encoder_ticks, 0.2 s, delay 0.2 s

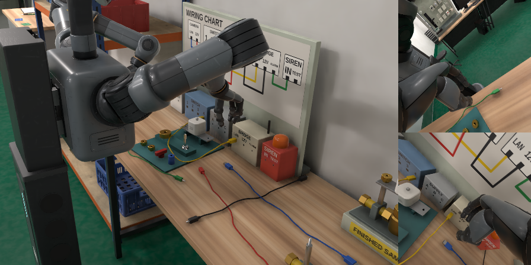R joints 116 62 -109 118 -108 51 -101, 494 -46 163, 0 -1 -100, 98 18 0, 33, tips 16 22 123, 26 71 125, 6 72 125, -13 40 67. L joints 110 105 -122 133 -61 97 40, 248 267 173, 0 0 -100, 100 1 0, 25, tips 17 -26 123, 25 -68 125, 6 -67 124, -13 -40 67. Torso joints 593. Base. Camera -251 -1065 747, 47 76 -45, 85 -52 2
3363,2753,812,3390,821,2632,893,33,16,22,123,26,71,125,6,72,125,-13,40,67,3298,3245,662,3565,1356,3152,2499,25,17,-26,123,25,-68,125,6,-67,124,-13,-40,67,593,0,0,2048

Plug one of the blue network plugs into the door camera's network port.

3363,2756,811,3393,820,2632,895,33,16,23,123,26,71,125,6,71,125,-13,40,67,3298,3245,662,3565,1356,3152,2500,26,17,-26,123,25,-68,125,6,-68,125,-13,-40,67,593,0,0,1973
